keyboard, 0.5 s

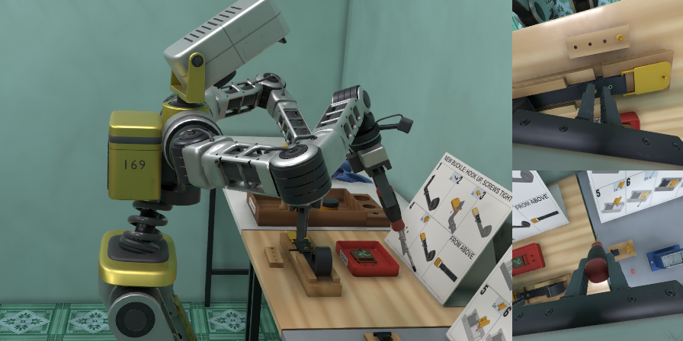R 290 432 1450, 44 90 4, 7 1 -100, 28. L 157 651 1817, 0 100 0, 29 0 96, 11. Base. Camera 1528, 2 26 97, 100 -6 0

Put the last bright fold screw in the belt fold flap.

R> x10 L> a34 f11 w21 q51
